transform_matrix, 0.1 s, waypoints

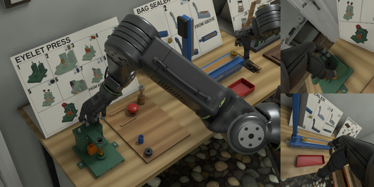R 466 89 279, 0 0 -100, 100 0 0, 81, tips 13 -10 103, 18 89 104, 3 89 105, -11 90 102, -24 88 86. L 343 574 113, 0 1 -100, 35 -94 0, 41, tips 13 -13 105, 20 -66 105, 5 -66 105, -9 -33 56, -18 -33 50. Base. Camera -425 475 939, 73 -5 -68, -5 -100 1
right matrix: 0.001 1.000 0.000 0.466 1.000 -0.001 -0.001 0.089 -0.001 0.000 -1.000 0.279; gripper: 0.081; thumb: 0.013 -0.010 0.103; index: 0.018 0.089 0.104; middle: 0.003 0.089 0.105; ring: -0.011 0.090 0.102; little: -0.024 0.088 0.086
left matrix: 0.937 0.350 0.003 0.343 0.350 -0.937 0.005 0.574 0.004 -0.004 -1.000 0.113; gripper: 0.041; thumb: 0.013 -0.013 0.105; index: 0.020 -0.066 0.105; middle: 0.005 -0.066 0.105; ring: -0.009 -0.033 0.056; little: -0.018 -0.033 0.050
base: 0.000 0.000 0.000

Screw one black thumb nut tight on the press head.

right matrix: 0.001 1.000 -0.001 0.466 1.000 -0.001 0.000 0.089 0.000 -0.001 -1.000 0.279
left matrix: 0.434 0.901 -0.003 0.343 0.901 -0.434 0.000 0.572 -0.001 -0.002 -1.000 0.112; index: 0.019 -0.065 0.105; middle: 0.005 -0.067 0.105
base: 0.000 0.001 -0.001
